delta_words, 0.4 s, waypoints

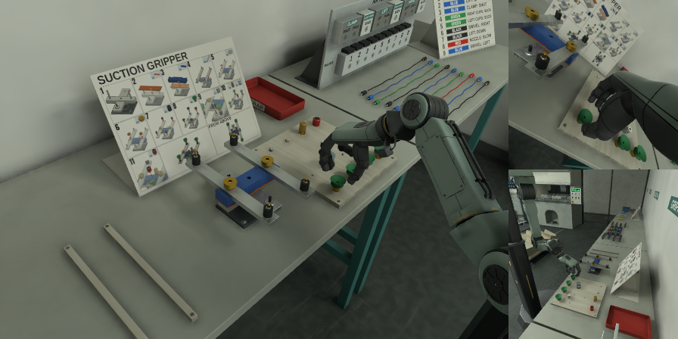R 248 606 770, -3 100 6, -72 -6 69, 49, tips 19 22 149, 31 90 150, 8 90 150, -13 49 79. Base. Camera 669, 4 62 78, 100 -6 0

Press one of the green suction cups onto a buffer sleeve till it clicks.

R right 1 down 5 tipaway 0 close 1t500500500i500500500m500500500r500500500 B500500500
